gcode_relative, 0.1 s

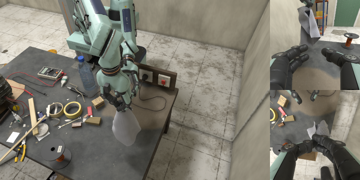R 509 -697 714, 1 0 -100, 100 6 1, 0, tips 0 -3 172, 15 0 176, -15 11 174. L 452 -551 585, 30 -91 -29, -95 -31 0, 36, tips 0 30 176, 15 -28 178, -15 -28 178. Camera 776 -1068 1305, -30 59 -75, 91 41 -4

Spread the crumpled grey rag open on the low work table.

T1 G91 G1 X0.1 Y2.9 Z0.0 A0.0 B0.0 C5.6 S0.0
T2 G91 G1 X-0.8 Y-2.2 Z0.0 A0.2 B0.2 C-0.1 S35.7
